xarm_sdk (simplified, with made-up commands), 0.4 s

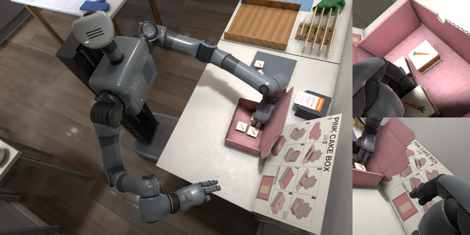R 511 -377 987, 28 19 -94, 77 53 34, 96, tips 16 -13 122, 29 106 124, 6 107 125, -13 40 67. L 674 57 825, 1 14 -99, 10 99 14, 47, tips 17 -14 124, 26 -77 125, 6 -77 125, -13 -42 57. Base. Camera 563 -433 1768, -28 37 -89, 93 32 -17
right.set_servo_cartesian([510.7, -376.8, 986.8, 159.9, 0.1, 124.7])
right.set_gripper_position(850)
right.move_thumb(16.4, -12.7, 121.8)
right.move_index(29.0, 105.8, 123.6)
right.move_middle(5.6, 106.7, 124.9)
right.move_ring(-13.1, 40.5, 66.7)
left.set_servo_cartesian([674.0, 56.9, 825.2, 171.9, 0.0, 174.2])
left.set_gripper_position(417)
left.move_thumb(16.6, -13.5, 123.5)
left.move_index(26.3, -77.2, 125.1)
left.move_middle(5.6, -76.9, 125.0)
left.move_ring(-13.5, -42.1, 57.0)
base.move(0.0, 0.0, 0.0)

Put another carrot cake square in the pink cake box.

right.set_servo_cartesian([510.5, -376.8, 986.9, 159.9, 0.1, 124.7])
right.move_thumb(16.5, -13.0, 122.3)
right.move_index(28.9, 105.7, 123.7)
right.move_middle(5.6, 107.0, 124.8)
right.move_ring(-13.1, 40.5, 66.6)
left.set_servo_cartesian([674.5, 56.5, 825.9, 171.9, 0.0, 174.2])
left.set_gripper_position(526)
left.move_thumb(16.6, -8.1, 123.5)
left.move_index(27.3, -84.7, 125.1)
left.move_middle(5.6, -84.4, 125.0)
left.move_ring(-13.4, -41.3, 60.4)
base.move(0.1, 0.0, 0.0)
